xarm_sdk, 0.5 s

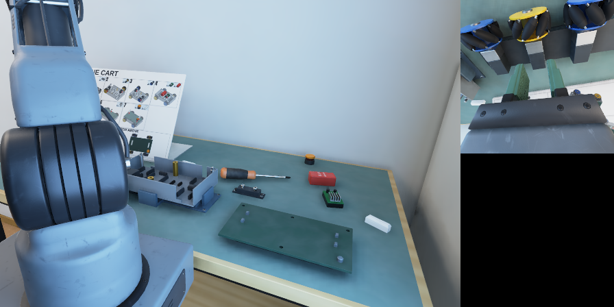R 432 367 85, 0 0 -100, 13 99 0, 33. Base. Camera -190 -256 362, 91 23 -35, 26 -97 3
arm.set_servo_cartesian([432.2, 367.2, 85.0, 179.8, 0.1, 172.4])
arm.set_gripper_position(295)
base.move(0.0, 0.0, 0.0)

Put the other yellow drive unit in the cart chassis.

arm.set_servo_cartesian([433.0, 367.9, 67.8, 179.9, 0.1, 172.4])
arm.set_gripper_position(348)
base.move(0.2, 0.0, 0.0)
